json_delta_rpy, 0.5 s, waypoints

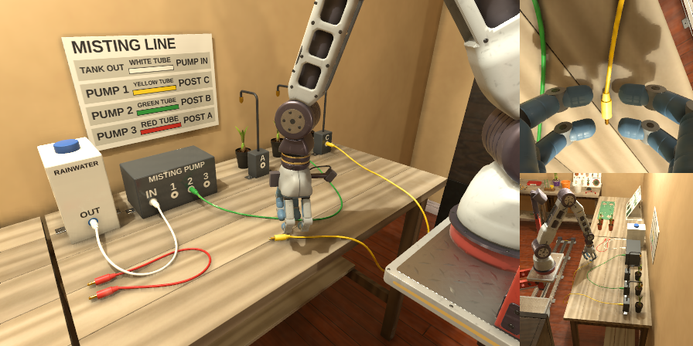R 623 210 40, 2 3 -100, -86 51 0, 21, tips 18 -19 130, 18 19 130, -18 18 130, -18 -19 130. Base. Camera 205 622 443, 72 -56 -42, -62 -78 -2

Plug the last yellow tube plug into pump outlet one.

{"arm": {"position": {"x": 1.6, "y": 1.3, "z": -40.3}, "thumb": {"thumb_x": 0.3, "thumb_y": -0.3, "thumb_z": 0.1}, "index": {"index_x": 0.0, "index_y": -0.2, "index_z": -0.1}, "middle": {"middle_x": 0.0, "middle_y": 0.3, "middle_z": 0.0}, "ring": {"ring_x": 0.0, "ring_y": 0.3, "ring_z": 0.1}}, "base": {"forward": 0.0, "left": 0.1, "turn_left": 0.0}}
